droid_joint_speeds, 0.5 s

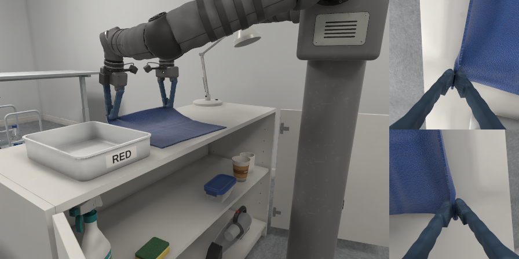R joints 93 22 -117 74 -101 78 -43, 610 -139 838, -1 0 -100, 94 -34 -2, 4. L joints 66 17 -65 61 87 -97 -43, 704 118 838, 21 -8 -98, -92 33 -22, 2. Camera 84 878 1035, 36 -90 -26, -93 -37 0

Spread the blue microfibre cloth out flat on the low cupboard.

[-0.07, -0.08, 0.01, -0.27, 0.05, 0.01, -0.20, 0.68, 0.02, -0.13, 0.02, -0.27, -0.09, 0.17, -0.19, 0.67]
